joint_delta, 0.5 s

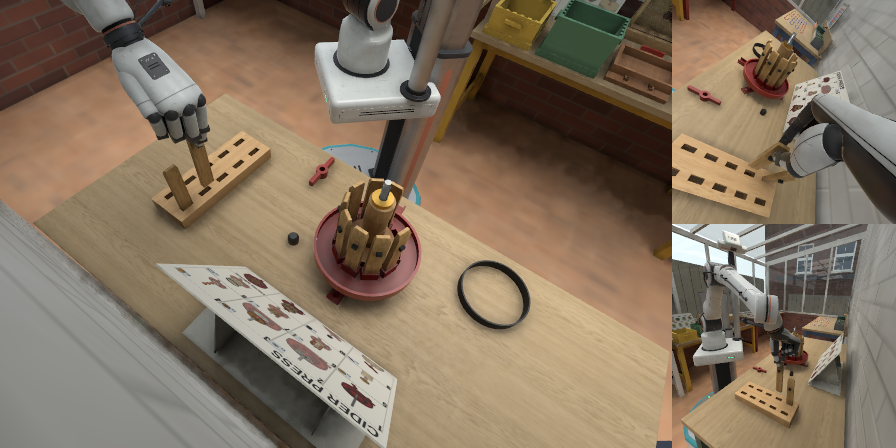R joints -25 32 81 8 95 -143, 523 347 232, 0 -1 -100, -61 79 -1, 0, tips 21 52 176, 23 80 178, 9 63 94, -14 58 83, -30 58 75. Torso joints 512. Base. Camera 383 941 783, -18 -51 -84, -98 20 8

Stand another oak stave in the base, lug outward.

R422312651568336826500t501514495i502487496m500501496r499503497l500501498 B500500500
